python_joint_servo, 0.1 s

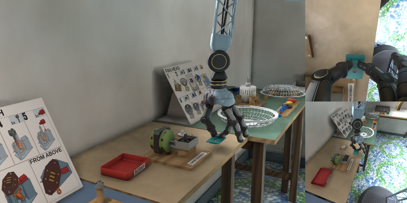R joints 49 75 7 104 -74 8 -154, 453 -371 63, -3 0 -100, -100 -1 3, 10, tips 0 -20 175, 30 95 176, 0 13 177, -30 94 177. Torso joints 870. Camera -22 808 480, 54 -81 -23, -84 -55 -2
arm.servo_j([0.860, 1.312, 0.124, 1.814, -1.297, 0.148, -2.685])
arm.gripper.move(0.010)
arm.move_thumb(0.000, -0.020, 0.175)
arm.move_index(0.030, 0.095, 0.176)
arm.move_middle(0.000, 0.013, 0.177)
arm.move_ring(-0.030, 0.094, 0.177)
torso.move(0.870)

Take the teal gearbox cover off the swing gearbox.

arm.servo_j([0.836, 1.328, 0.099, 1.802, -1.308, 0.125, -2.657])
arm.gripper.move(0.000)
arm.move_thumb(0.000, -0.006, 0.170)
arm.move_middle(0.000, -0.009, 0.167)
arm.move_ring(-0.030, 0.095, 0.176)
torso.move(0.871)
